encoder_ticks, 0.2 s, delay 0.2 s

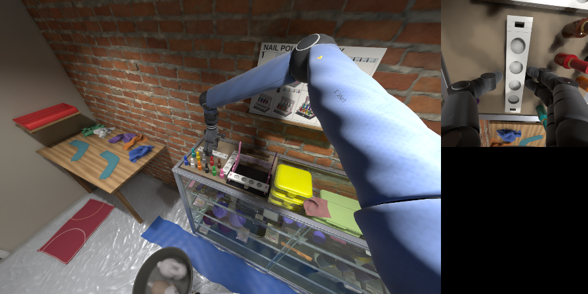R joints 107 6 -127 81 -57 22 11, 852 48 1130, -1 0 -100, -91 42 1, 46, tips 0 -35 176, 15 33 178, -15 33 178. Torso joints 944. Base. Head 0 40. Camera 144 -3 1768, 76 0 -65, 0 -100 0
3262,2114,600,2975,1402,2295,2176,46,0,-35,176,15,33,178,-15,33,178,944,0,0,2048,2048,2505

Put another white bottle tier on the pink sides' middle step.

3259,2113,599,2971,1401,2301,2173,26,0,-31,176,15,28,178,-15,29,178,943,0,0,2048,2049,2505
